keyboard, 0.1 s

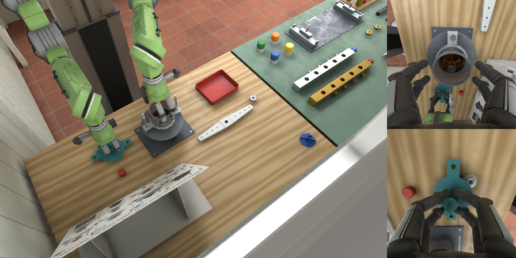R -304 863 450, 0 100 -1, -58 0 81, 4, tips 19 -9 145, 18 10 145, -18 9 145, -18 -12 146. L -119 744 535, 0 100 1, 58 0 -81, 90, tips 18 53 146, 18 -53 147, -18 -53 147, -18 53 147. Base. Camera 901, 0 85 52, 100 0 0

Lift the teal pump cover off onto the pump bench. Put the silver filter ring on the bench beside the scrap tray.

R> x4 L> f1
